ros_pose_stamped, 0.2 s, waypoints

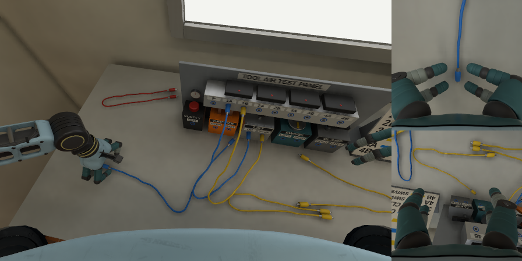R 303 -450 191, 0 0 -100, 0 100 0, 112, tips 19 -66 131, 19 66 131, -19 66 131, -19 -66 131. L 334 277 29, 1 -2 -100, -95 30 -1, 28, tips 19 22 109, 19 -22 109, -19 -22 109, -19 21 109. Base. Head 0 60. Camera 119 0 617, 51 0 -86, 0 -100 0
right_pose: {position: {x: 0.3025, y: -0.4498, z: 0.1911}, orientation: {x: 0.001, y: -1.000, z: 0.000, w: 0.001}}
right_gripper: {position: 0.1117}
right_thumb: {thumb_x: 0.0186, thumb_y: -0.0660, thumb_z: 0.1311}
right_index: {index_x: 0.0186, index_y: 0.0660, index_z: 0.1311}
right_middle: {middle_x: -0.0186, middle_y: 0.0659, middle_z: 0.1311}
right_ring: {ring_x: -0.0186, ring_y: -0.0659, ring_z: 0.1311}
left_pose: {position: {x: 0.3337, y: 0.2770, z: 0.0286}, orientation: {x: 0.590, y: -0.807, z: 0.010, w: 0.004}}
left_gripper: {position: 0.0279}
left_thumb: {thumb_x: 0.0186, thumb_y: 0.0221, thumb_z: 0.1090}
left_index: {index_x: 0.0186, index_y: -0.0220, index_z: 0.1090}
left_middle: {middle_x: -0.0186, middle_y: -0.0219, middle_z: 0.1092}
left_ring: {ring_x: -0.0186, ring_y: 0.0215, ring_z: 0.1089}
base: {forward: 0.0000, left: 0.0000, turn_left: 0.000}
head: {pan: -0.002, tilt: 1.040}

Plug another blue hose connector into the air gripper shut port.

right_pose: {position: {x: 0.3022, y: -0.4501, z: 0.1910}, orientation: {x: 0.001, y: -1.000, z: 0.000, w: 0.000}}
right_thumb: {thumb_x: 0.0186, thumb_y: -0.0658, thumb_z: 0.1312}
right_index: {index_x: 0.0186, index_y: 0.0657, index_z: 0.1312}
right_middle: {middle_x: -0.0186, middle_y: 0.0657, middle_z: 0.1312}
right_ring: {ring_x: -0.0186, ring_y: -0.0657, ring_z: 0.1312}
left_pose: {position: {x: 0.3329, y: 0.2783, z: 0.0274}, orientation: {x: 0.594, y: -0.805, z: 0.006, w: 0.005}}
left_gripper: {position: 0.0276}
left_thumb: {thumb_x: 0.0186, thumb_y: 0.0222, thumb_z: 0.1090}
left_index: {index_x: 0.0186, index_y: -0.0217, index_z: 0.1094}
left_middle: {middle_x: -0.0186, middle_y: -0.0218, middle_z: 0.1087}
base: {forward: 0.0002, left: -0.0001, turn_left: 0.000}
